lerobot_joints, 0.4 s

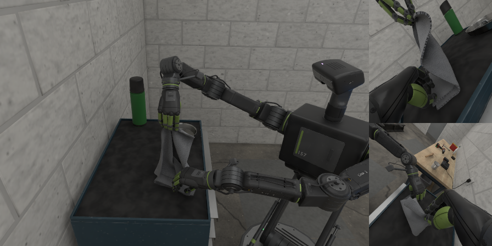R joints 126 52 -96 56 118 -93 -34, 522 -381 217, -4 -3 -100, 70 71 -5, 0, tips 16 36 125, 22 50 126, 2 47 126, -12 47 122, -27 49 109. L joints 88 -15 -80 39 108 -38 -31, 571 -279 25, 11 -40 -91, -28 87 -41, 13, tips 15 -33 125, 21 -61 125, 4 -61 125, -13 -62 122, -27 -64 109. Torso joints 349. Camera 1040 188 673, -61 -62 -49, -72 70 2
{"right_j1.pos": 125.8, "right_j2.pos": 51.8, "right_j3.pos": -96.2, "right_j4.pos": 55.7, "right_j5.pos": 118.0, "right_j6.pos": -93.5, "right_j7.pos": -34.3, "right_grip.pos": 0, "right_thumb_x.pos": 15.6, "right_thumb_y.pos": 36.0, "right_thumb_z.pos": 124.6, "right_index_x.pos": 21.6, "right_index_y.pos": 50.3, "right_index_z.pos": 125.7, "right_middle_x.pos": 2.2, "right_middle_y.pos": 47.1, "right_middle_z.pos": 125.7, "right_ring_x.pos": -12.3, "right_ring_y.pos": 47.2, "right_ring_z.pos": 121.9, "right_little_x.pos": -27.5, "right_little_y.pos": 49.3, "right_little_z.pos": 109.3, "left_j1.pos": 87.7, "left_j2.pos": -14.8, "left_j3.pos": -79.6, "left_j4.pos": 39.3, "left_j5.pos": 107.9, "left_j6.pos": -38.4, "left_j7.pos": -31.2, "left_grip.pos": 13, "left_thumb_x.pos": 15.0, "left_thumb_y.pos": -33.1, "left_thumb_z.pos": 124.5, "left_index_x.pos": 20.8, "left_index_y.pos": -60.9, "left_index_z.pos": 125.0, "left_middle_x.pos": 4.1, "left_middle_y.pos": -61.1, "left_middle_z.pos": 125.2, "left_ring_x.pos": -12.9, "left_ring_y.pos": -61.6, "left_ring_z.pos": 121.6, "left_little_x.pos": -27.1, "left_little_y.pos": -63.9, "left_little_z.pos": 108.8, "t1.pos": 349.1}

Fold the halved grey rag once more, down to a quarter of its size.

{"right_j1.pos": 124.8, "right_j2.pos": 54.5, "right_j3.pos": -95.7, "right_j4.pos": 57.0, "right_j5.pos": 118.3, "right_j6.pos": -92.4, "right_j7.pos": -35.7, "right_grip.pos": 0, "right_thumb_x.pos": 19.9, "right_thumb_y.pos": 71.7, "right_thumb_z.pos": 107.3, "right_index_x.pos": 18.4, "right_index_y.pos": 27.8, "right_index_z.pos": 114.5, "right_middle_x.pos": 5.4, "right_middle_y.pos": 37.8, "right_middle_z.pos": 119.9, "right_ring_x.pos": -12.3, "right_ring_y.pos": 47.3, "right_ring_z.pos": 121.9, "right_little_x.pos": -27.5, "right_little_y.pos": 49.6, "right_little_z.pos": 109.3, "left_j1.pos": 88.4, "left_j2.pos": -10.9, "left_j3.pos": -81.8, "left_j4.pos": 40.8, "left_j5.pos": 113.3, "left_j6.pos": -38.8, "left_j7.pos": -34.7, "left_grip.pos": 17, "left_thumb_x.pos": 15.0, "left_thumb_y.pos": -29.6, "left_thumb_z.pos": 124.5, "left_index_x.pos": 20.8, "left_index_y.pos": -60.6, "left_index_z.pos": 125.0, "left_middle_x.pos": 4.1, "left_middle_y.pos": -61.4, "left_middle_z.pos": 125.3, "left_ring_x.pos": -12.9, "left_ring_y.pos": -61.9, "left_ring_z.pos": 121.6, "left_little_x.pos": -27.0, "left_little_y.pos": -63.9, "left_little_z.pos": 108.8, "t1.pos": 348.7}
